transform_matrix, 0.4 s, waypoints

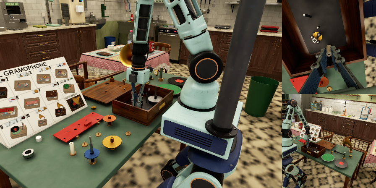R 335 -55 81, 0 2 -100, -100 0 0, 14. Base. Camera -115 661 530, 46 -78 -42, -85 -52 3
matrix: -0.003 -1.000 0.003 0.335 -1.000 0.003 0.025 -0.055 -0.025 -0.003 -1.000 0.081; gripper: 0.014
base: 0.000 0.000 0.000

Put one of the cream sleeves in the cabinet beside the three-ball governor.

matrix: -0.003 -1.000 0.008 0.335 -1.000 0.003 0.019 -0.055 -0.019 -0.008 -1.000 0.077; gripper: 0.000
